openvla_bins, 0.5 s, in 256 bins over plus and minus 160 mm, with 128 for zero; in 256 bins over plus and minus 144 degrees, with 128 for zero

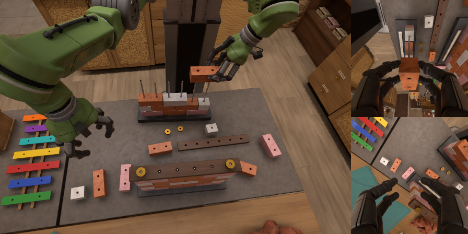R -214 55 478, -2 48 88, 67 -64 36, 48, tips 18 -32 147, 18 32 146, -18 33 147, -18 -32 147. L 131 -154 640, -47 44 76, 4 88 -48, 33, tips 19 24 146, 18 -25 145, -18 -25 146, -18 25 146. Base. Camera 782, 2 -48 -88

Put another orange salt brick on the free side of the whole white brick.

128 128 128 128 128 128 98 128 128 128 128 128 128 128 128 128 128 128 128 129 131 136 128 128 128 37 128 128 128 128 128 128 128 128 128 128 128 128 128 128 128
